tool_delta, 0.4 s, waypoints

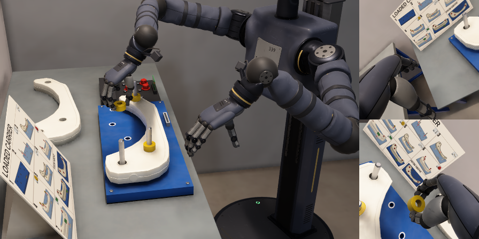R -180 699 1401, 0 100 1, -85 1 -52, 32, tips 15 24 124, 23 71 125, 6 71 125, -10 42 59, -21 41 54. L 86 646 1068, 0 100 0, 98 0 18, 96, tips 15 12 123, 21 -106 124, 4 -106 125, -13 -107 122, -28 -104 102. Base. Camera 903, 0 47 88, 100 -1 0

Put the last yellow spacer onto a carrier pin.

R589543498499500478484t501506499i500497500m500497499r500500500l500500500 L500500500500500500500 B500500500
